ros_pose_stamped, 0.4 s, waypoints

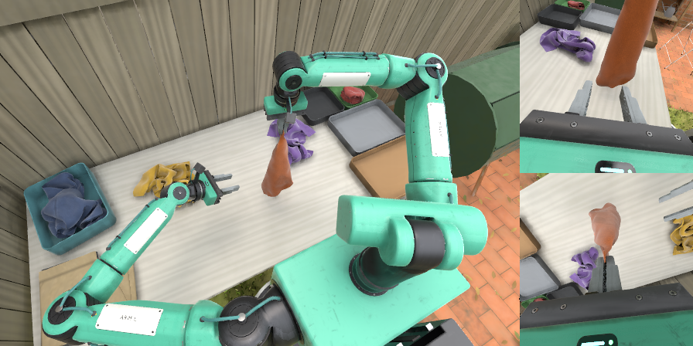R 513 -70 426, 0 -1 -100, 23 97 -1, 2. L 520 108 227, 7 -90 -43, -100 -8 1, 43. Base. Camera 47 252 1067, 47 -25 -85, -44 -90 2
right_pose: {position: {x: 0.5135, y: -0.0696, z: 0.4263}, orientation: {x: -0.116, y: -0.993, z: 0.003, w: 0.001}}
right_gripper: {position: 0.0020}
left_pose: {position: {x: 0.5198, y: 0.1075, z: 0.2269}, orientation: {x: 0.622, y: -0.571, z: 0.392, w: 0.364}}
left_gripper: {position: 0.0433}
base: {forward: 0.0000, left: 0.0000, turn_left: 0.000}

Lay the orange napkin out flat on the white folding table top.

right_pose: {position: {x: 0.5130, y: -0.0693, z: 0.4269}, orientation: {x: -0.379, y: -0.925, z: 0.003, w: 0.002}}
right_gripper: {position: 0.0012}
left_pose: {position: {x: 0.5129, y: 0.1002, z: 0.2390}, orientation: {x: 0.636, y: -0.555, z: 0.401, w: 0.356}}
base: {forward: 0.0000, left: 0.0001, turn_left: 0.000}
